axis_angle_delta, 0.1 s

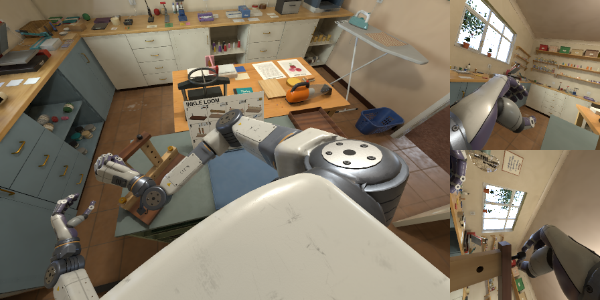R 556 102 1171, 99 -10 -12, 15 77 62, 9, tips 15 30 124, 16 63 125, 7 45 65, -10 42 58, -21 41 53. L 581 290 1007, 68 -67 -31, -70 -46 -55, 46, tips 15 -16 124, 20 -77 125, 4 -77 125, -13 -78 121, -28 -80 109. Base. Camera 107 -43 1610, 45 -34 -83, -61 -79 0

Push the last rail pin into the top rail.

right position: -0.1 -0.1 -0.6; gripper: 0.0; thumb: 0.0 0.5 -0.1; index: 0.1 -0.6 -0.1; middle: 0.0 -0.1 -0.1; ring: 0.0 0.0 0.0; little: 0.0 0.0 0.0
left gripper: 4.6; thumb: 0.0 0.0 0.0; middle: 0.0 0.0 0.0; ring: 0.0 0.0 0.0; little: 0.0 0.0 0.1
base: 0.0 0.0 0.0
